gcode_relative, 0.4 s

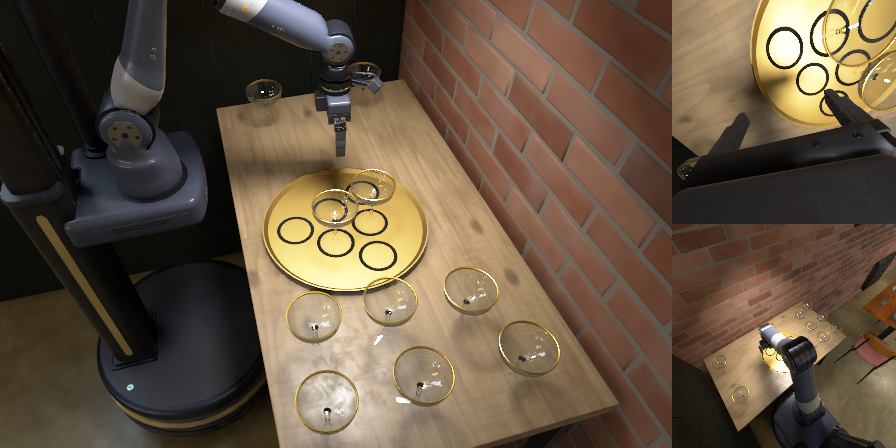R 492 -63 179, 0 -1 -100, -13 -99 1, 110. Base. Camera 243 -945 888, 18 65 -74, 96 -27 -1

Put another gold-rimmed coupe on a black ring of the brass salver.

G91 G1 X-33.2 Y89.5 Z-0.3 A0.0 B0.2 C-5.7 S110.0
